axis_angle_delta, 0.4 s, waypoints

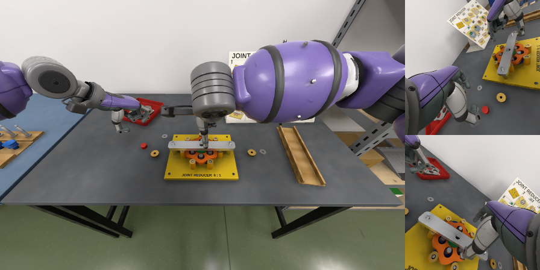R 489 -11 119, 2 -4 -100, 100 -2 2, 52, tips 15 1 125, 15 91 125, 6 44 74, -10 40 66. L 521 222 113, 0 1 -100, -75 66 0, 26, tips 16 -19 107, 16 -77 107, 6 -43 74, -10 -40 66. Base. Head 0 45. Camera 182 0 417, 71 0 -71, 0 -100 0

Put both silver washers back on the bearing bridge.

right position: 0.8 -8.5 -0.3; rotation: 0.75 0.44 0.49 1.1; gripper: 2.9; thumb: 0.1 1.5 -1.8; index: 0.2 -1.8 -1.8; middle: 0.0 0.0 0.1; ring: 0.0 0.0 -0.1
left position: 4.1 -3.1 -3.1; rotation: 0.00 0.01 1.00 24.1; gripper: 2.5; thumb: 0.0 0.1 -0.1; index: 0.0 0.2 0.0; middle: 0.0 -0.1 0.0; ring: 0.0 0.0 0.0
base: 0.0 0.0 0.0
head: 0.1 -0.1
